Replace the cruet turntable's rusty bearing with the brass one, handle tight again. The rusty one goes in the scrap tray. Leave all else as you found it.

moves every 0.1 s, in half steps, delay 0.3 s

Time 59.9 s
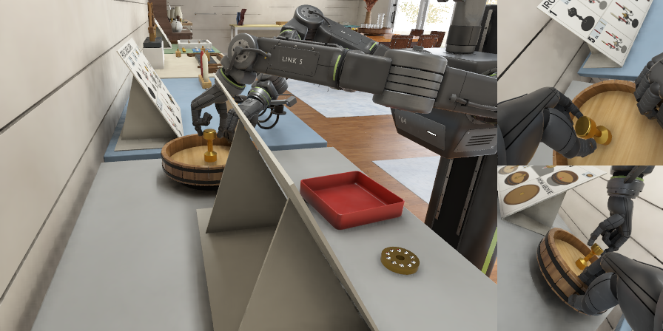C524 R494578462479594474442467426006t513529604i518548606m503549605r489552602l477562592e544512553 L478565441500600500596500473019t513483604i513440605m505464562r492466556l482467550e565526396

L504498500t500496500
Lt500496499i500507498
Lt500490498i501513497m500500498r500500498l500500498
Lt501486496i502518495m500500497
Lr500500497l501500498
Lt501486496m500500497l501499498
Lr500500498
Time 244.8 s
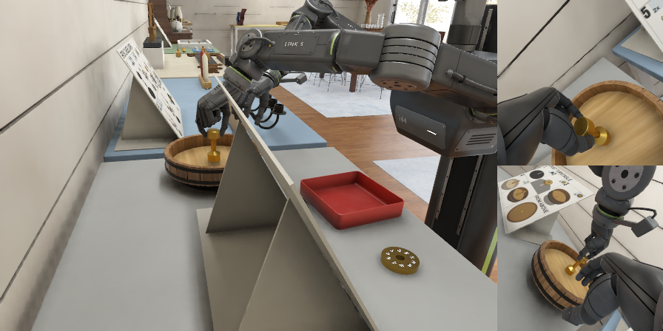C524 R501565468479594474442467426044t513511605i518567606m504567605r489568602l477570592e552505561 L479565441500600500593500538014t512479604i513443605m506462553r492465547l482466543e564518406

hold
hold
hold
hold
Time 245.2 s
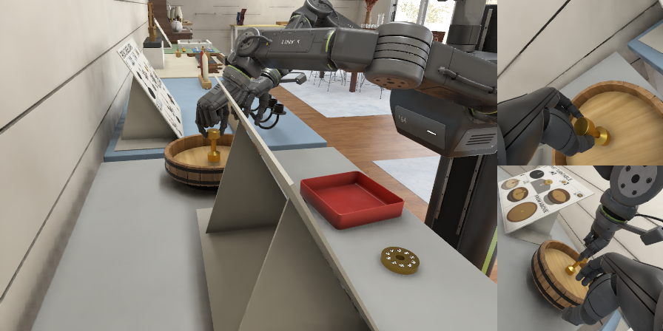C524 R500565467479594474442467426044t513511605i518567606m504567605r489568602l477570592e552505561 L479565441500600500588500547014t512480604i513443605m506462553r492465547l482466543e563518408

L504498500
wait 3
Lt503487497i502512497r500499499l500499500
Lt501496499i500504499r500499500
Lt500501500i500499500r500501500l500501500
Lt500501500i500499500r500501500l500501500
Lt500502500i500499500
Lt500502500i500498500
Lt500506500i500495500m500500501r500500501l501500501
Lt500507500i500492500m500501504r500501503l501500503
Li500495500m500502506l501501505
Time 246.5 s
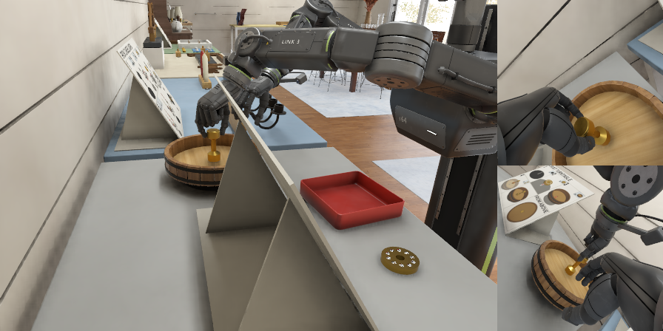C524 R501565468479594474442467426044t513511605i518567606m504567605r489568602l477570592e552505561 L479564441500600500588500547019t512482604i513439605m506462553r492465547l482467543e563518408

Lm500501506r500501505
Li500499500m500500505r500500504l500500503
Lr500500503l500500502
Lr500500502
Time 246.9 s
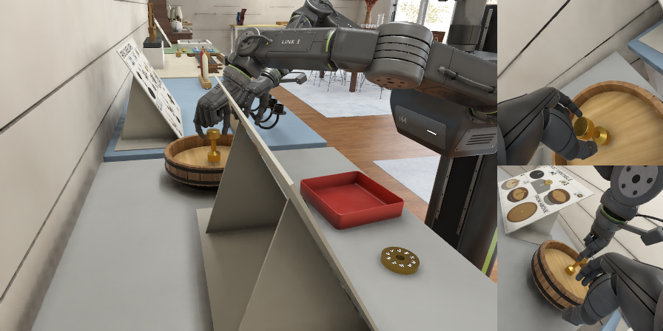C524 R500565468479594474442467426044t513511605i518567606m504567605r489568602l477570592e552505561 L479565441500600500588500547027t512488604i513433605m506464560r492467552l482468548e563518408

Lr500500502l500500501
L504498498500502500500
L504498498500514502500
L504498498500530502500
L502498498500548500500
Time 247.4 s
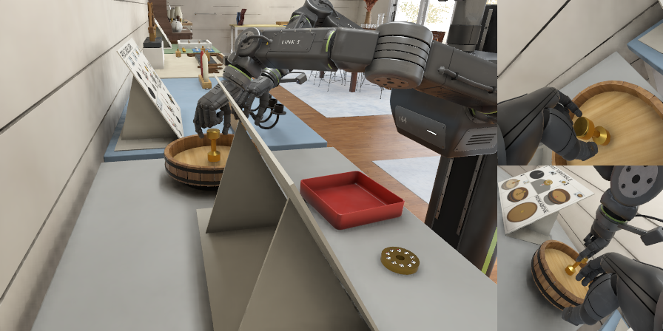C524 R500565468479594474442467426044t513511605i518567606m504567605r489568602l477570592e552505561 L480565441500600500588500547028t512489604i513432605m506463562r492466555l482467550e563518408

L502498498500562500500
L502498498500574500500
L504498498500584500500e510526452
L502498498500588502500
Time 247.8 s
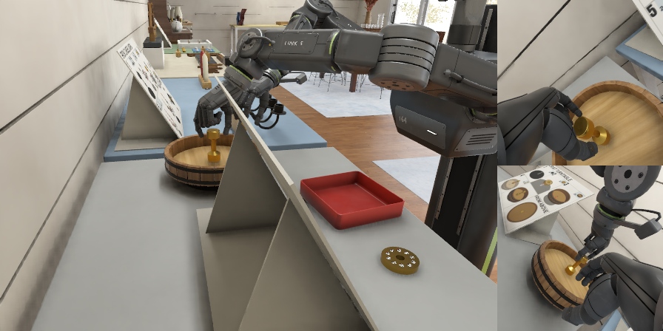C524 R501565468479594474442467426044t513511605i518567606m504567605r489568602l477570592e552505561 L480564441500600500597500526028t512489604i513432605m506463562r492466555l482467550e564519402

L502498500502590502500
L502500498502586502500
L502500498502580500500
L502498498502568500500
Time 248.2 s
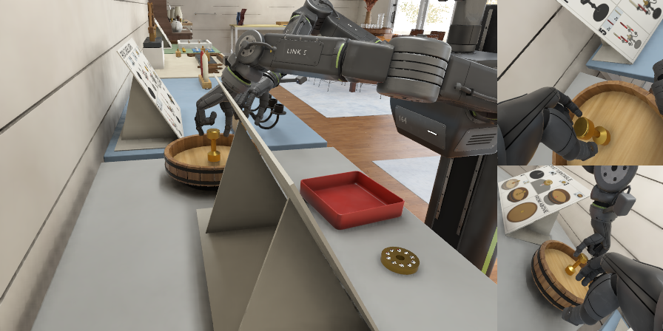C524 R501565467479594474442467426044t513511605i518567606m504567605r489568602l477570592e552505561 L480564441500600500596500472028t512489604i513432605m506463562r492466555l482467550e566524395

L504498500502556500500
L504498500502536502500
hold
hold
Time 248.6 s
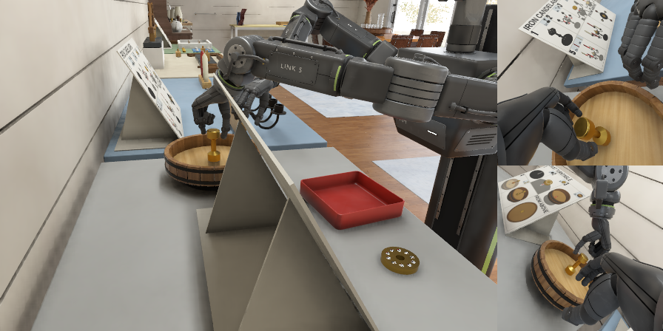C524 R500565467479594474442467426044t513511605i518567606m504567605r489568602l477570592e552505561 L480564441500600501579500439028t512489604i513432605m506463562r492466555l482467550e564530395

hold
hold
hold
Lt501495500i500505500
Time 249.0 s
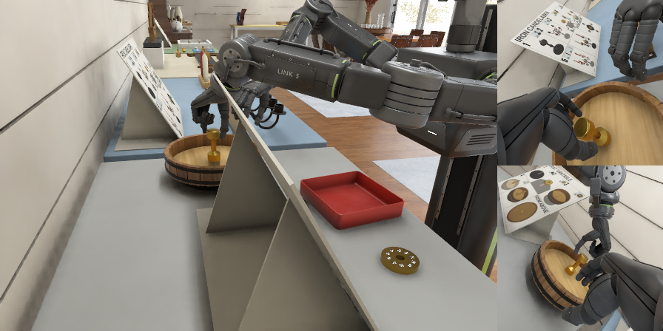C524 R501565467479594474442467426044t513511605i518567606m504567605r489568602l477570592e552505561 L480564441500600501576501435028t512489604i513433605m506463562r492466555l482467550e564531396

hold
Lt500495500i500505500
Lt500496500i500504500
Lt500496500i500504500
Lt500496500i500504500
Lt500496500i500504500
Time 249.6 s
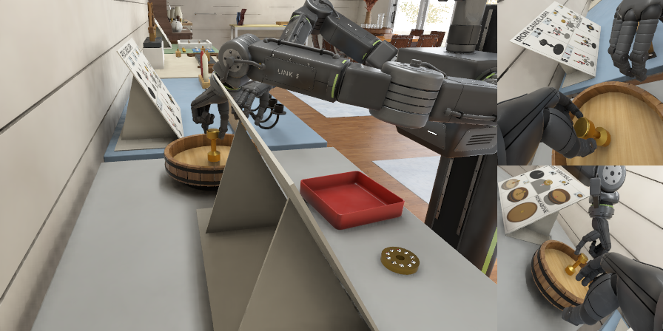C524 R501565467479594474442467426044t513511605i518567606m504567605r489568602l477570592e552505561 L480564441500600501576501435019t513483604i513439605m506463562r492466555l482467550e564531396

Lt500501500i500504500
L502500500500492500500t500497499
L502500498500480500500t500490498i501509498m500500499r500500498l500500499e504486496
L504500498498462500500t501482495i502515495m500500497l501500498
L504498498500444500500t502482495i502516495r500500497
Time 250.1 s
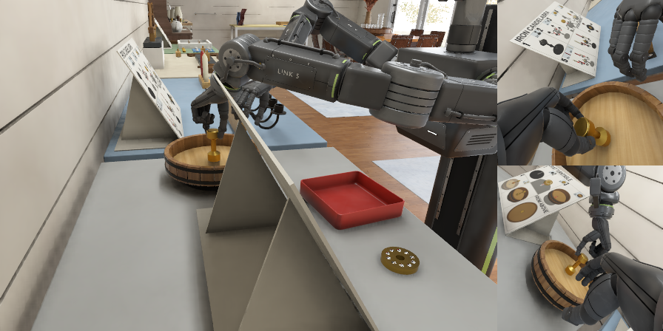C524 R501565467479594474442467426044t513511605i518567606m504567605r489568602l477570592e552505561 L480564441500600501576501435016t513482605i513442606m506463562r492466555l482467550e564531396

L502498498500430500500t502481495i502517495m500500497l501500498
L502498498500420500500m500500497r500500498l500500498
L502498500500414500500t502483495r500500498l500500498
L502498500500410502500m500500497r500500498l500500498
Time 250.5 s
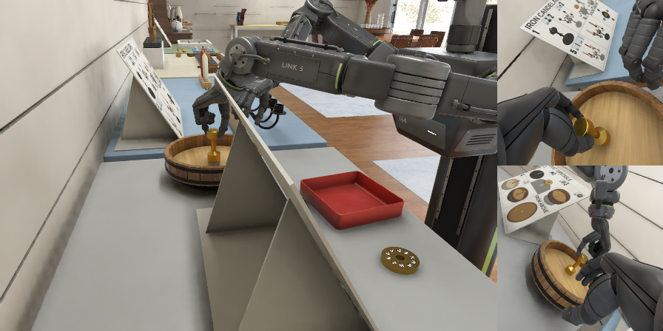C524 R500565468479594474442467426044t513511605i518567606m504567605r489568602l477570592e552505561 L480565441500600500591500458013t512479604i513443605m506463559r492466553l483467548e566527394

L502498498500412502500e492466548
L502498498500416502500m500500498r500500498l500499498
L504498498500424500500
L504498498500436500500i503518494m500499498r500499498
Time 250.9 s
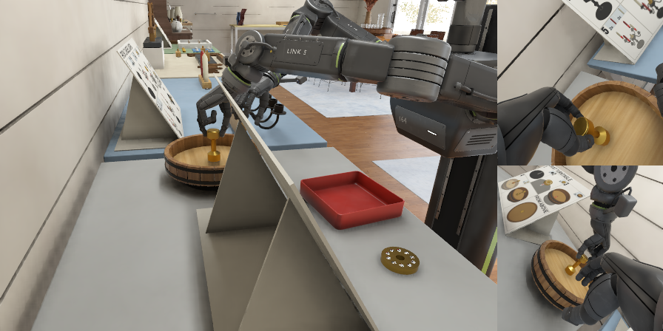C524 R500565468479594474442467426044t513511605i518567606m504567605r489568602l477570592e552505561 L480565441500600500600500506013t512479604i513442605m506463555r492466550l483467545e565520398

L502496498500454500500
L502494498
L504492500500488500500
Lr499499499l500499499
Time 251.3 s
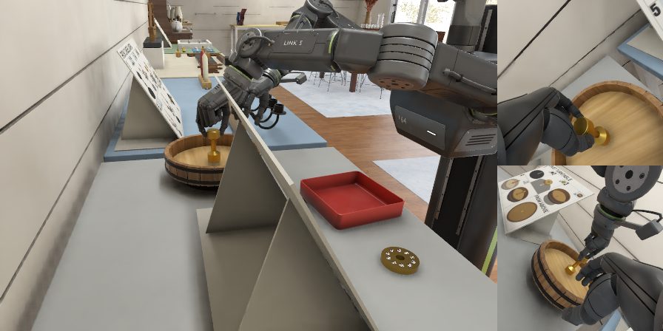C524 R500565468479594474442467426044t513511605i518567606m504567605r489568602l477570592e552505561 L479565441500600500590500543014t513479604i514442605m506462553r492466548l482466544e564518406

L504494500
hold
hold
hold
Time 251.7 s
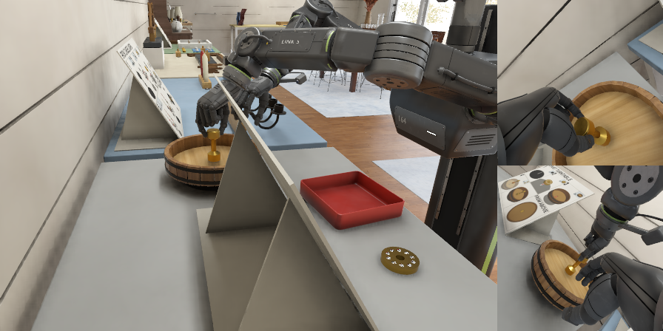C524 R500565467479594474442467426044t513511605i518567606m504567605r489568602l477570592e552505561 L479564441500600500588500547014t512479604i514443605m506462553r491465547l482465543e563518408

L504498498t503483495r500499499
hold
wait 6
Lt502488497i500512496
Lt501496499i500504499
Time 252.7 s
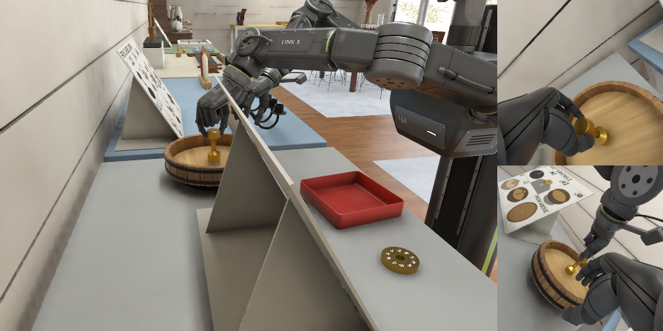C524 R500565468479594474442467426044t513511605i518567606m504567605r489568602l477570592e552505561 L479564441500600500588500547014t513479604i514443605m506462553r491464547l482465543e563518408

Lt500501500i501500500
Lt500501500i501499500
Lt500502500i501499500
Lt500502500i500498500
Lt500507500i500494500m500501502r500500501l500500501
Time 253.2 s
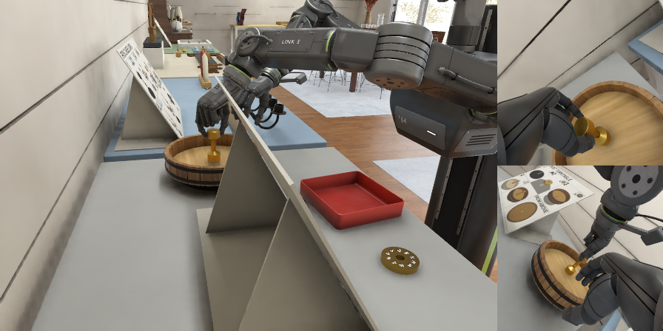C524 R501565468479594474442467426044t513511605i518567606m504567605r489568602l477570592e552505561 L479564441500600500588500547017t513481604i514440605m506462553r491464547l482465543e563518408

Lt500507500i499493500m500501505r500501503l500501503
Lr500502506
Lm500500505r500500504l500501504
Li499499500m500500505r500500502
Lr500500502l500500502
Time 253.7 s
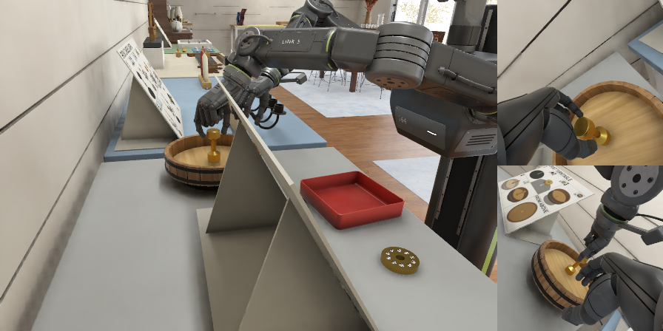C524 R500565468479594474442467426044t513511605i518567606m504567605r489568602l477570592e552505561 L479564441500600500588500547027t513488604i513433605m506463557r492465550l482466545e563518408

hold
L502500498l500500501
L502500498500504500500r500500502l500500501
L500500498500516500500
L500500498500532502500r500501502l501501501
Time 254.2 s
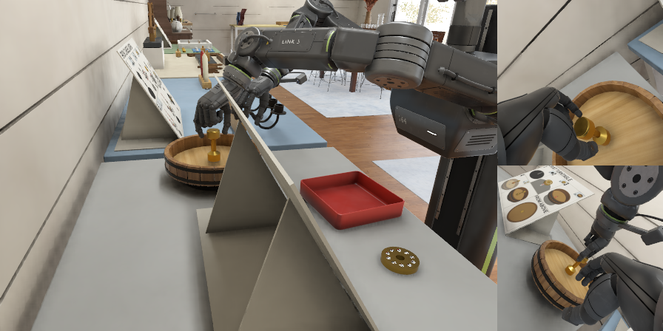C524 R501565468479594474442467426044t513511605i518567606m504567605r489568602l477570592e552505561 L479564441500600500588500547028t513489604i513433605m506463562r492466554l482467548e563518408

L502498498500550502500
L502498498500564500500
L504498498500576500500
L504500498500584500500e510526452
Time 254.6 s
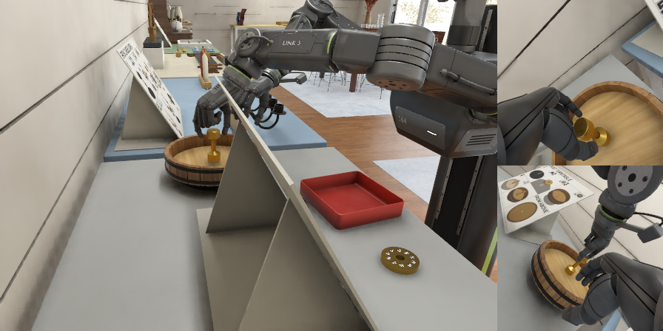C524 R500565468479594474442467426044t513511605i518567606m504567605r489568602l477570592e552505561 L479565441499600500594501534028t513489604i513433605m506463562r492466556l482467550e564519404

L504498498502588502500
L502498498502590502500
L502498498502586502500
L502500498502580500500
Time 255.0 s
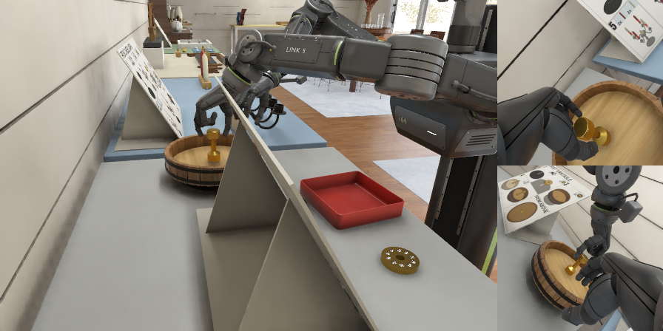C524 R500565467479594474442467426044t513511605i518567606m504567605r489568602l477570592e552505561 L480565441500600500599500489028t513489604i513433605m506463562r492467556l482468550e566522397

L502498498500568500500
L502500498500554502500
L504498498500534502500
hold
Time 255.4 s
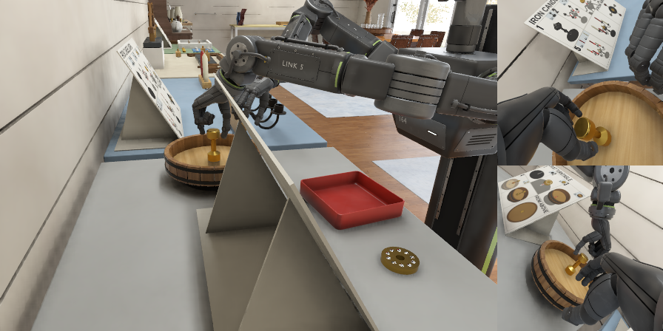C524 R500565467479594474442467426044t513511605i518567606m504567605r489568602l477570592e552505561 L479564441500600500582500443028t513489604i513433605m506463562r492467556l482468550e565529395

L504498500
hold
hold
Lt500499500i500501500
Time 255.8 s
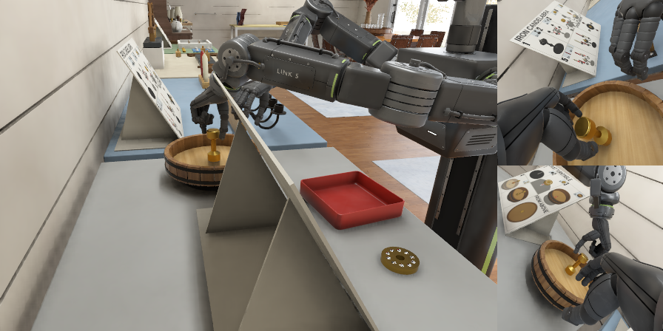C524 R501565467479594474442467426044t513511605i518567606m504567605r489568602l477570592e552505561 L480564441499600500575501434028t513489604i513433605m506463562r492467556l482468550e564531396

Lt500495500i500505500
hold
Lt500495500i500505500
Lt500496500i500505500
Li500505500
Lt499497500i500505500
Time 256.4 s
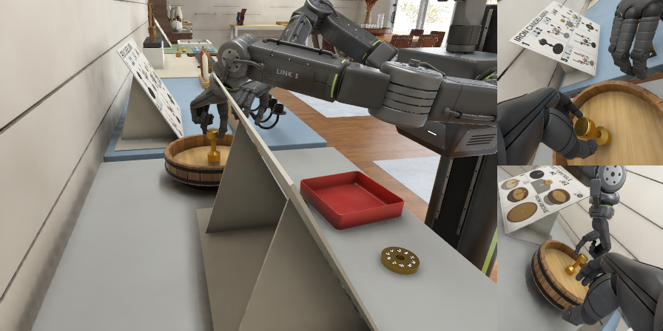C524 R501565467479594474442467426044t513511605i518567606m504567605r489568602l477570592e552505561 L480565441500600500575501434021t513484604i513438605m506463562r492467556l482468550e564531396

Lt499496500i500505500
Lt500498500r500500499
Lt501491498i502510497m500500499r500500498l500499499
Lt502484496i503516495m500500497r500500497l500500498
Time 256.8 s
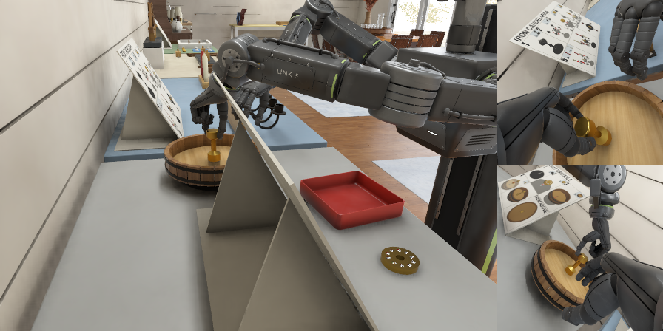C524 R501565467479594474442467426044t513511605i518567606m504567605r489568602l477570592e552505561 L479564441500600500575501434015t513481604i513443606m506463562r492467555l482467549e564531396

L504500500500492500500t502483495i503517494
L504498500500478500500t501482495i502518494m500500497r500500497l501500498
L504498502500458500500m500500497l501499498e508478490
L504498500500442500500r500500498
L504498500502428500500t503482495m500500497r500500498l500500498
L504498498502420500500
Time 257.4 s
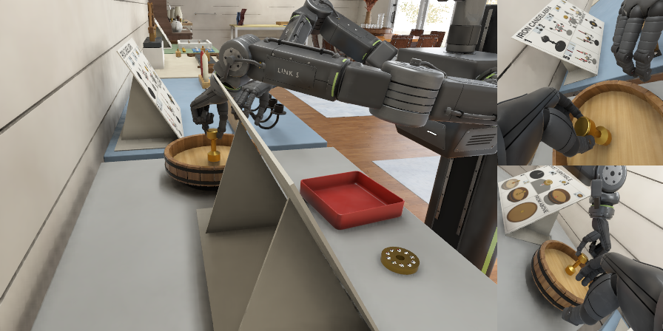C524 R500565467479594474442467426044t513511605i518567606m504567605r489568602l477570592e552505561 L480565441500600500582500443014t512480604i513444605m506463558r492467552l483467547e564530395

L504498500500414502500m500500498r500500498l500500498e502456524
L504496500500410502500
L504496500500412502500m500499498r500499498l500499499
L502498500500416500500
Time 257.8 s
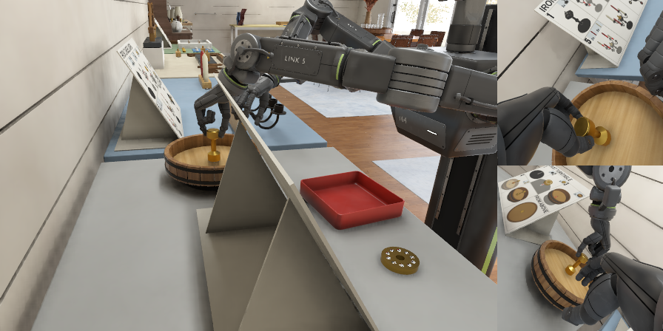C524 R500565467479594474442467426044t513511605i518567606m504567605r489568602l477570592e552505561 L480565441500600500599500488014t512480604i512443605m506463554r492467549l482467544e566524395

L502498500500426500500
L504498502500438500500
L504496502498456500500
hold
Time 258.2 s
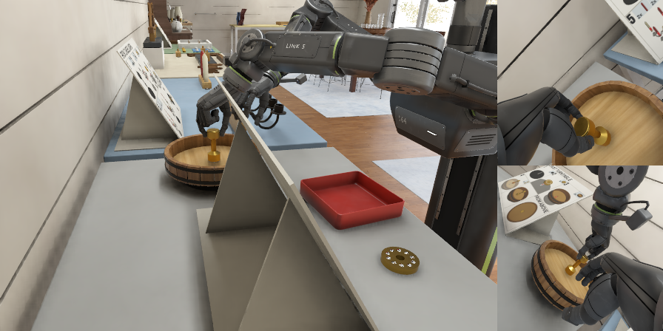C524 R501565467479594474442467426044t513511605i518567606m504567605r489568602l477570592e552505561 L479565441500600501596500529014t512480604i512443605m506462553r492466548l482466544e564519403

L506494500
L506494500500496500500e500494508
hold
hold
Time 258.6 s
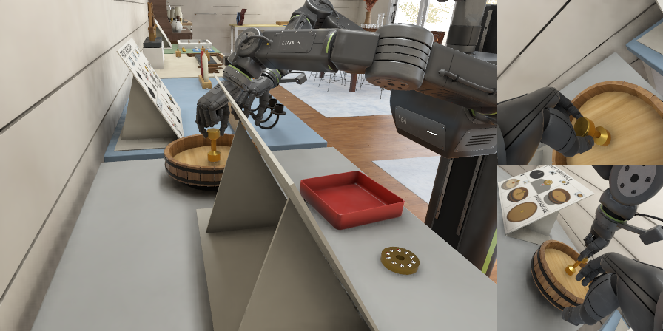C524 R500565467479594474442467426044t513511605i518567606m504567605r489568602l477570592e552505561 L479564441499600500589500546014t512480604i512443605m506462553r492466548l482466544e563519407

hold
hold
L504498500
hold
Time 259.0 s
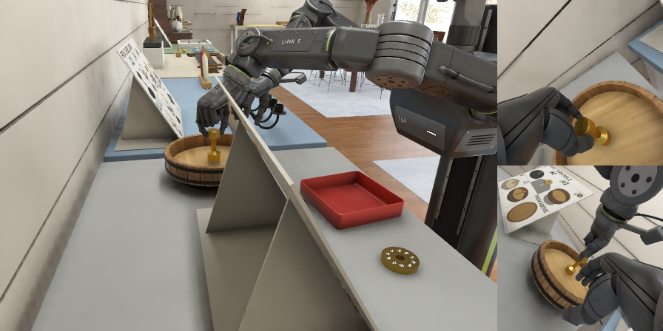C524 R500565467479594474442467426044t513511605i518567606m504567605r489568602l477570592e552505561 L479564441499600500588501547014t512480604i512443605m506462553r492466548l482466544e564518408

hold
Lt504483495r500499499l500499499
hold
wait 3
Lt503485496i503516495r499499500
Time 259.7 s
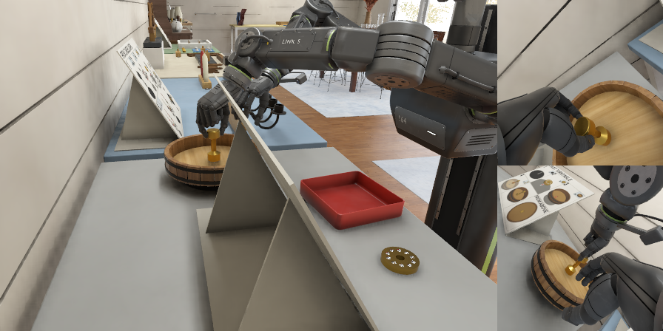C524 R500565467479594474442467426044t513511605i518567606m504567605r489568602l477570592e552505561 L479564441499600500588500547014t513480604i512443605m506462553r492465547l482465543e564518408

Lt501493499i501508499r500499500
Lt500501500i500499500r500501500
L502498500t500501500r500501500
Lt500502500i500499500
Lt500502500i500499500
Lt500504500i500497500
Lt500507500i500492500m500501504r500501503l500501503
Lm500500505
Lm499500505r500501506l500502505
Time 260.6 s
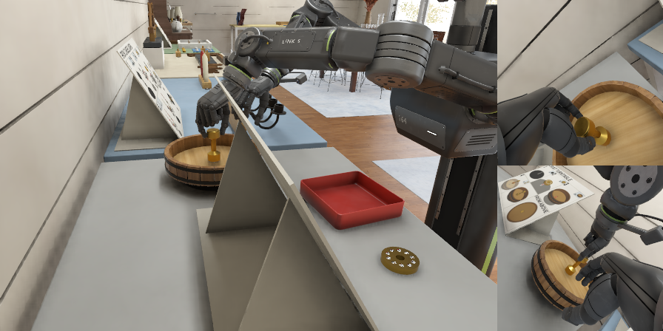C524 R501565468479594474442467426044t513511605i518567606m504567605r489568602l477570592e552505561 L479564441500600500588500547019t513483604i512439606m506462553r492465547l482465543e564518408

Lm499500505r500500504l500500503
Lm500501504r500500503l500500502
Lm500501503r500500502l501501502
Lm500500502r500500502l501501502
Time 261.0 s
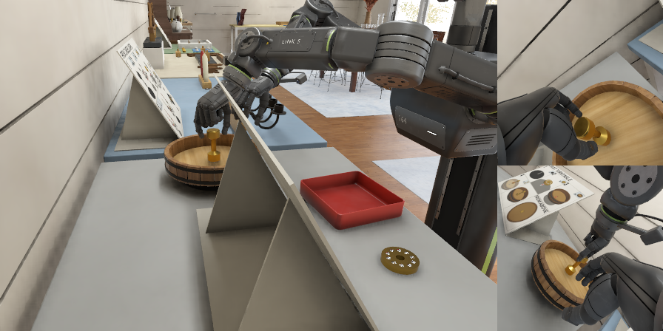C524 R500565468479594474442467426044t513511605i518567606m504567605r489568602l477570592e552505561 L479564441500600500588500547028t513488604i512432606m505463558r492467552l482467547e564518408

Ll500500501
L504500500500510500500l500500501
L504500500500524500500
L504500500500544500500
L502498498500558500500
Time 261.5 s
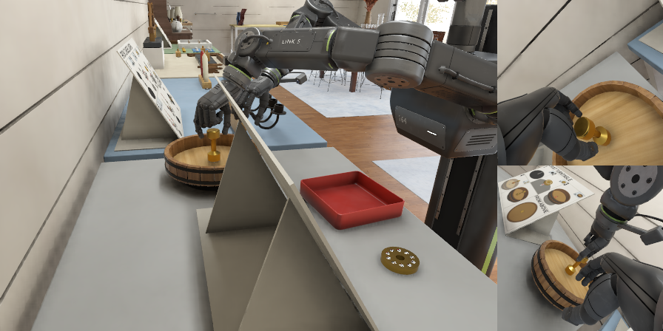C524 R501565468479594474442467426044t513511605i518567606m504567605r489568602l477570592e552505561 L479564441500600500588500547028t513489604i512432606m505463562r492467555l482467549e564518408

L504498498500572500500
L504498498502582502500e512524448
L504498498502588502500
L502498498502590502500
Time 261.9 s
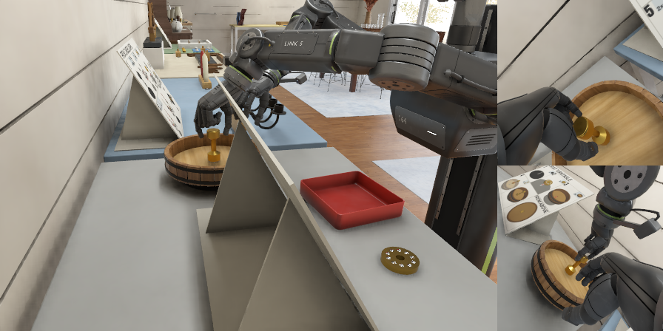C524 R501565468479594474442467426044t513511605i518567606m504567605r489568602l477570592e552505561 L480565441500600500597500524028t513489604i512432606m505463562r492466555l482467550e565519401

L500498498502586502500
L500500498502582502500
L500498498502572502500
L502498498500560500500
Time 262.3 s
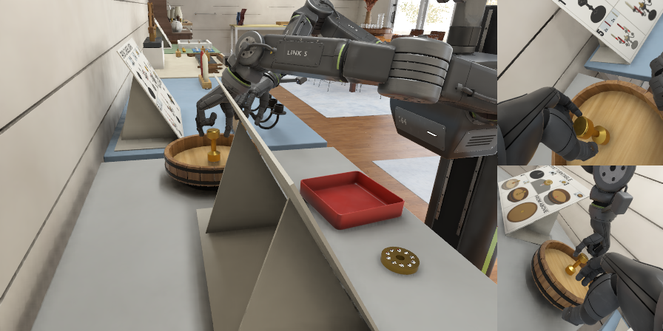C524 R501565467479594474442467426044t513511605i518567606m504567605r489568602l477570592e552505561 L480565441500600500597500475028t513489604i512432606m505463562r492466555l482467550e566525395

L504498498500542500500
hold
hold
hold
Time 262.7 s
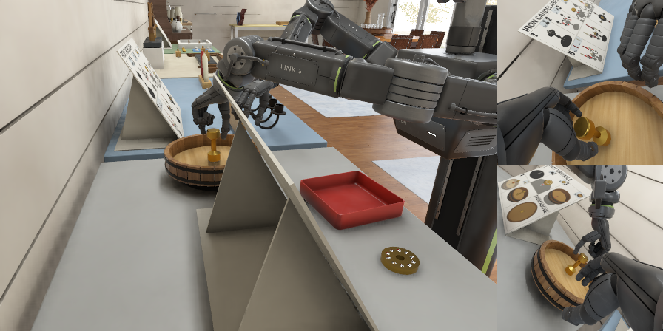C524 R500565467479594474442467426044t513511605i518567606m504567605r489568602l477570592e552505561 L480564441500600500578500438028t513489604i512432606m505463562r492466555l482467550e564531396

hold
hold
Lt500496500i501504500
Lt500495500i501506500
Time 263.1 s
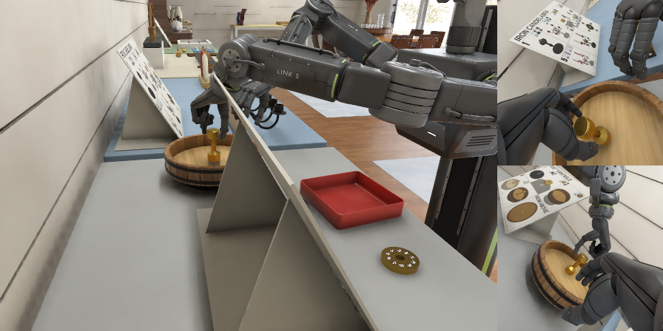C524 R501565467479594474442467426044t513511605i518567606m504567605r489568602l477570592e552505561 L480565441500600501576500435028t513489604i512432606m505463562r492466555l482467550e564531396

Lt500495500
Lt500496500i500506500
Lt500496500i500506500
Lt500496500i500506500
Lt500496500
Lt500496500i500501499
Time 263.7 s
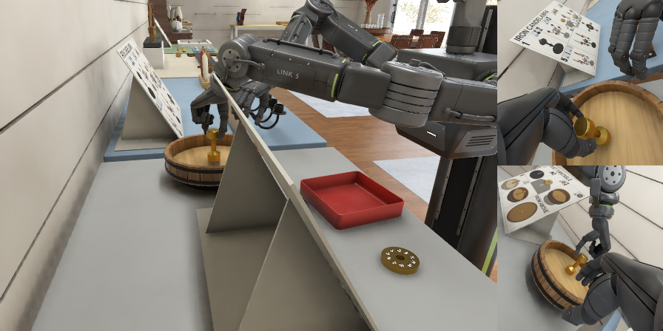C524 R501565467479594474442467426044t513511605i518567606m504567605r489568602l477570592e552505561 L480565441500600501576500435019t513483604i513440606m505463562r492466555l482467550e564531396

Lt500496499i500507498
Lt500490497i501514496m500500498r500500498l500500498
Lt501484495i503520494m500500497
Lt501484496i503520494r500500497l501500498
L504498500500496500500m500500497l501499498
L504498500500484500500t501483496r500500498e504488496
L504498500500468500500m500500497r500500498l500500498
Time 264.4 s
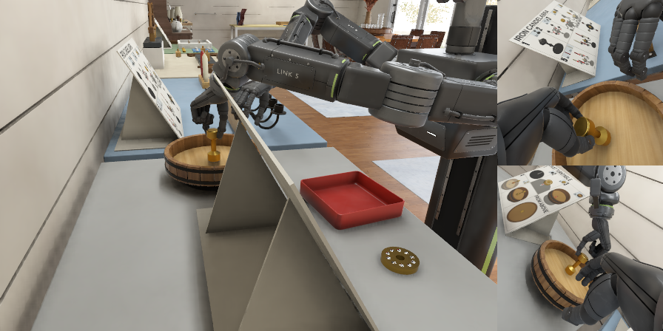C524 R500565468479594474442467426044t513511605i518567606m504567605r489568602l477570592e552505561 L480565441500600501576500435014t513480604i513443605m505463560r492466553l482467548e564531396

L504498500500450500500
L504498498500434500500t503483495i503518494m500500497r500500498l500500498
L504498498500422502500
L504498500500414502500m500500498r500500498l500499498
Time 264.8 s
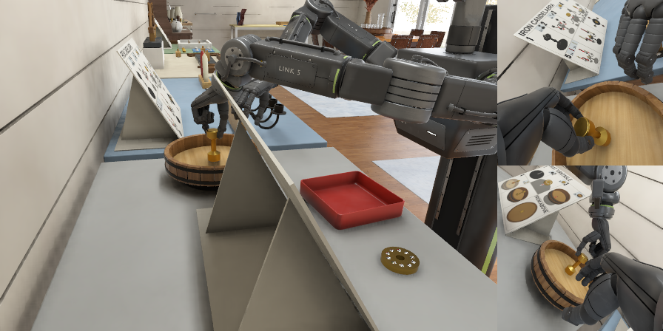C524 R500565467479594474442467426044t513511605i518567606m504567605r489568602l477570592e552505561 L480565441500600500585500447014t511480604i513443605m505463557r492467551l482467546e565528395

L504500500500412502500e498458534
L504500502500412500500m500499498r500499499
L504498500500414500500
L504498500500420500500
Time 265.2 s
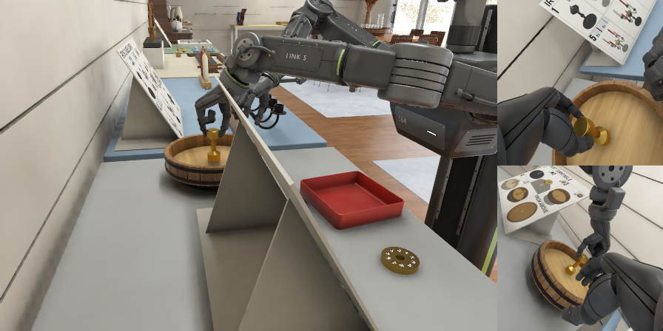C524 R500565467479594474442467426044t513511605i518567606m504567605r489568602l477570592e552505561 L480565441500600500599500489014t511479604i514443605m505463554r492467549l482466544e566522396

L504498500498432502500t505484496r500499499l500499499
L504498500498448500500
L504496500498468500500
hold
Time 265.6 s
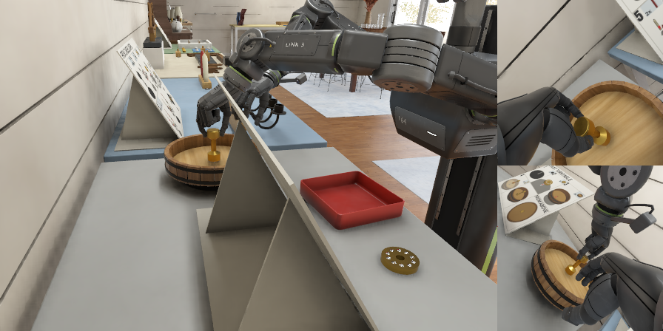C524 R500565467479594474442467426044t513511605i518567606m504567605r489568602l477570592e552505561 L480565441499600501594500534014t512479604i514443605m505462553r492466548l482466543e565518404

L504496500500494500500r499499499
hold
hold
hold
